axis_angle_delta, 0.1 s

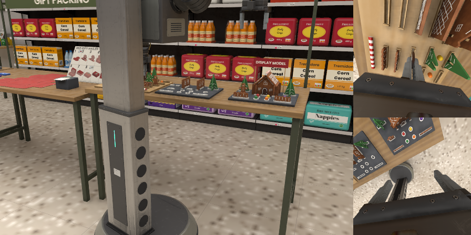R 422 -341 1248, 0 0 -100, 0 -100 0, 110. L 429 426 936, 0 0 -100, 97 26 0, 5. Base. Camera -990 -1055 1285, 73 61 -31, 65 -76 0

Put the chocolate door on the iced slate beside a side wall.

right position: 0.0 0.0 0.0
left position: 0.3 -1.5 3.0; rotation: -0.09 0.99 -0.11 0.2; gripper: 0.0
base: 0.0 0.0 0.0
